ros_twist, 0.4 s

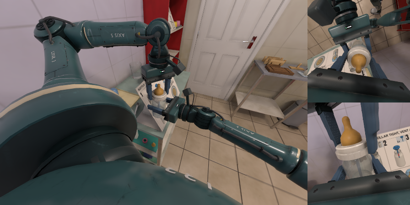R 308 324 228, -31 95 -10, 95 31 1, 63. L 313 307 284, 1 -2 -100, -97 22 -2, 66. Base. Head 50 42. Camera 83 64 538, 48 57 -67, 77 -64 0

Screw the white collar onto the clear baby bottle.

right_twist: {linear: {x: 0.000, y: 0.000, z: 0.000}, angular: {x: 0.00, y: 0.00, z: 0.00}}
right_gripper: {position: 0.054}
left_twist: {linear: {x: 0.000, y: 0.000, z: 0.000}, angular: {x: 0.00, y: 0.00, z: 0.00}}
left_gripper: {position: 0.059}
cmd_vel: {linear: {x: 0.000, y: 0.000}, angular: {z: 0.000}}
head: {pan: 0.00, tilt: 0.00}
